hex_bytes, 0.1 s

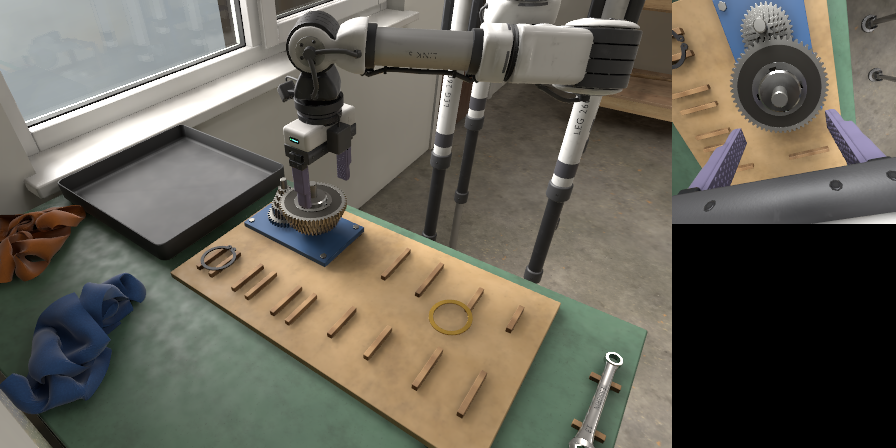R -29 411 618, 1 100 1, 63 -2 78, 86. Camera 545, -2 62 78, 100 3 0

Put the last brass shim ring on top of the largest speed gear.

7297D67FD7E87EC728517
